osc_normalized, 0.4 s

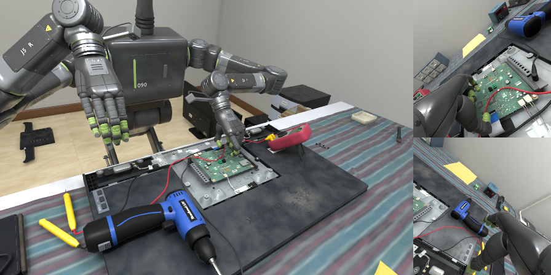R 450 -227 223, 0 0 -100, 100 0 0, 96, tips 15 -12 123, 21 106 124, 4 106 125, -13 107 122, -28 104 102. L 451 105 45, 9 0 -100, -100 0 -9, 36, tips 15 -12 112, 15 -82 112, 6 -43 74, -10 -40 66, -21 -39 60. Camera 915 -319 477, -69 50 -53, 55 83 8

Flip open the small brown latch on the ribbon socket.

[0.000, 0.000, 0.000, 0.000, 0.000, 0.000, -1.00, 0.000, 0.000, 0.000, 0.000, 0.000, 0.000, 0.000, 0.000, 0.000, 0.000, 0.000, 0.000, 0.000, 0.000, 0.000, 0.017, -0.004, -0.005, 0.000, 0.000, 0.000, 0.25, 0.000, 0.000, 0.000, 0.000, 0.000, 0.000, 0.000, 0.000, 0.000, 0.000, 0.000, 0.000, 0.000, 0.000, 0.000]
